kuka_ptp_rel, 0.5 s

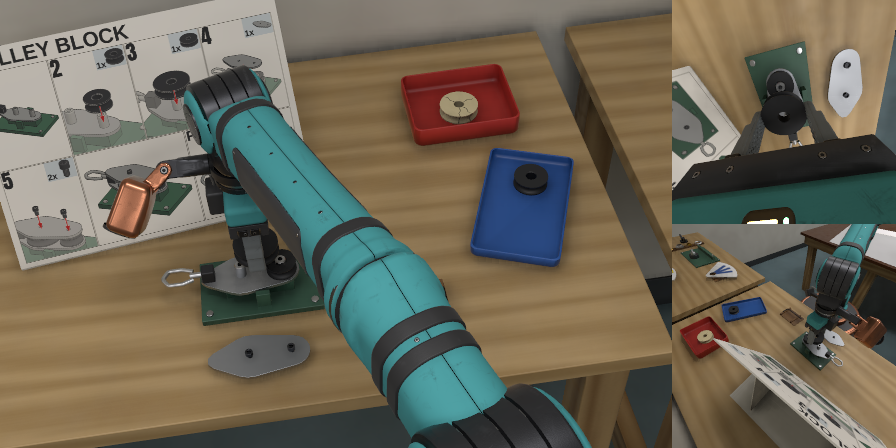R joints 46 12 88 0 79 -71, 561 -517 930, -1 0 -100, -42 91 0, 55. Base. Camera 154 231 1877, 25 -63 -74, -95 -30 -6

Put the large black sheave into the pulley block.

PTP_REL {A1 -0.58, A2 0.38, A3 0.61, A4 0.01, A5 -1.01, A6 0.58}
GRIP(45.2)
